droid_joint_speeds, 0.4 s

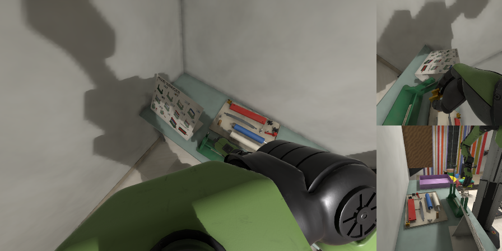R joints -55 33 137 -33 3, 234 -229 244, 23 -19 -95, 88 46 12, 22, tips 15 29 124, 21 66 125, 3 66 126, -12 61 122. Torso joints 915. Base. Camera 109 -18 889, 42 -13 -90, -29 -96 0

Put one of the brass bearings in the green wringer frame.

[0.00, 0.00, 0.00, 0.00, 0.00, 0.92, 0.000, 0.000, 0.000, 0.000, 0.000, 0.000, 0.000, 0.000, 0.000, 0.000, 0.000, 0.000, 0.000, -0.107, -0.011, 0.518]
